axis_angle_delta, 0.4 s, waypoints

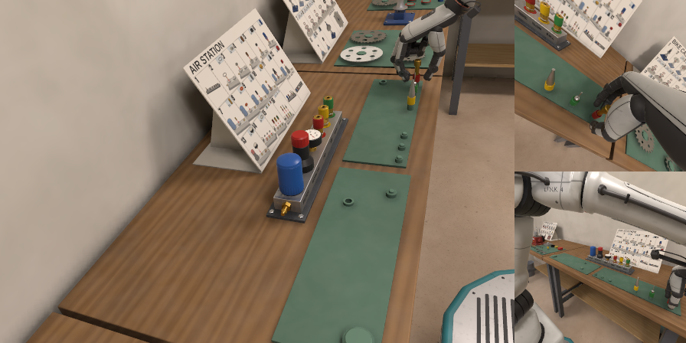R 472 -435 40, 0 1 -100, 100 1 0, 36, tips 21 37 176, 34 95 178, 9 95 178, -14 57 94, -31 55 84. Base. Camera 396 801 598, 38 -72 -58, -92 -37 -13

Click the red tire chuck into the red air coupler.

position: -0.1 0.0 0.0; rotation: 0.04 0.18 -0.98 1.0; gripper: 2.9; thumb: 0.1 0.4 0.0; index: 0.0 -0.4 0.0; middle: 0.0 -0.5 0.0; ring: 0.0 0.0 -0.1; little: 0.1 -0.1 -0.1
base: 0.0 0.0 0.0
